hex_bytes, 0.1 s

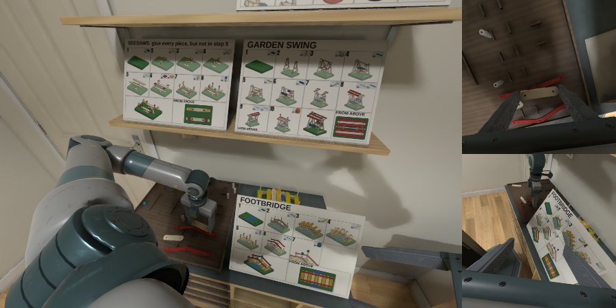R 272 398 123, -53 71 47, 66 0 75, 113. L -131 659 394, -7 100 3, 92 7 -38, 89. Base. Head 42 36. Camera 742, 0 59 81, 100 0 0

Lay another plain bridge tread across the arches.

8008008008008008001EE87D7F87FF7D281E8DC582800800800800800
